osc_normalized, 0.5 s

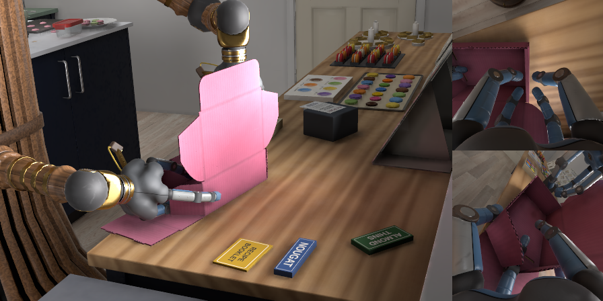R 592 -151 839, 22 91 -34, 97 -23 1, 155, tips 0 -79 179, 32 5 189, 1 95 179, -14 8 184. L 650 61 908, 2 -4 -100, -50 87 -4, 35, tips 0 27 179, 28 0 179, 0 -27 179, -28 0 179. Base. Camera 1238 -1339 1411, -38 86 -34, 92 39 -5

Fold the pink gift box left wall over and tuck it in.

[0.000, 0.000, 0.000, 0.000, 0.000, 0.000, -0.43, 0.000, 0.000, 0.000, 0.000, 0.000, 0.000, 0.000, 0.000, 0.000, 0.000, 0.000, 0.000, 0.026, 0.059, -0.004, 0.023, 0.017, 0.000, 1.00, 0.000, -0.100, -0.055, -0.138, 0.000, -0.083, 0.000, 0.137, -0.083, 0.138, 0.000, -0.083, 0.000, 0.000, 0.000]
